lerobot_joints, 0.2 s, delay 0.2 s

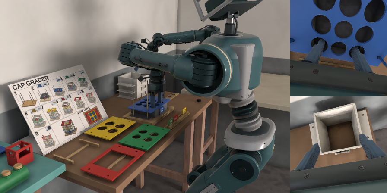R joints 102 55 -106 87 -104 56 -140, 624 -339 180, 56 -1 -83, -3 -100 0, 92. L joints 96 -3 -110 88 -83 70 -92, 386 -86 61, 0 0 -100, 0 -100 0, 62. Torso joints 330. Base. Camera -259 1159 584, 47 -82 -32, -87 -49 0
{"right_j1.pos": 102.0, "right_j2.pos": 54.9, "right_j3.pos": -106.1, "right_j4.pos": 87.0, "right_j5.pos": -103.8, "right_j6.pos": 56.2, "right_j7.pos": -140.1, "right_grip.pos": 83, "left_j1.pos": 95.7, "left_j2.pos": -2.6, "left_j3.pos": -109.9, "left_j4.pos": 87.9, "left_j5.pos": -83.1, "left_j6.pos": 70.3, "left_j7.pos": -91.9, "left_grip.pos": 56, "t1.pos": 329.9, "forward.pos": 0.0, "left.pos": 0.0, "turn_left.pos": 0.0}

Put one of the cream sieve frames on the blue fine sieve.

{"right_j1.pos": 98.1, "right_j2.pos": 51.5, "right_j3.pos": -106.4, "right_j4.pos": 81.3, "right_j5.pos": -104.5, "right_j6.pos": 52.3, "right_j7.pos": -141.1, "right_grip.pos": 83, "left_j1.pos": 98.8, "left_j2.pos": -0.6, "left_j3.pos": -107.8, "left_j4.pos": 93.8, "left_j5.pos": -81.9, "left_j6.pos": 71.8, "left_j7.pos": -88.6, "left_grip.pos": 34, "t1.pos": 329.8, "forward.pos": 0.0, "left.pos": 0.0, "turn_left.pos": 0.0}
